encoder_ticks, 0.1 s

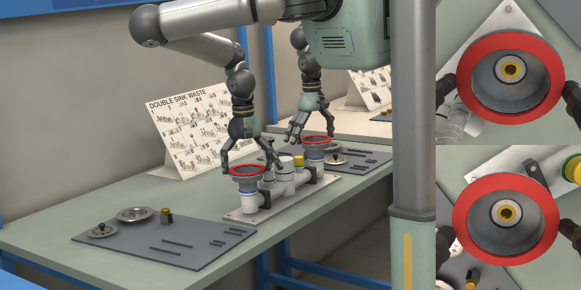R joints 82 48 -113 130 -70 -22 104, 339 -207 151, 0 0 -100, 42 91 0, 99, tips 0 -61 145, 23 91 139, 0 55 147, -23 87 140. L joints 85 33 -117 128 -69 -21 44, 335 139 148, 0 0 -100, 74 67 0, 99, tips 0 61 145, 23 -87 140, 0 -56 147, -23 -87 140. Torso joints 937. Base. Camera -706 1397 641, 65 -72 -25, -75 -65 -9
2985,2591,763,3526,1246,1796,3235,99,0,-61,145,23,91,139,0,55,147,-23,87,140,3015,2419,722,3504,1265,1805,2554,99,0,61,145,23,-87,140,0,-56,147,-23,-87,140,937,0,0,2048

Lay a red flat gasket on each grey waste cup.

2987,2592,764,3527,1245,1798,3236,99,0,-62,145,23,91,139,0,56,147,-23,87,140,3015,2418,723,3504,1265,1805,2556,99,0,62,145,23,-88,140,0,-57,147,-23,-87,140,937,0,0,2048
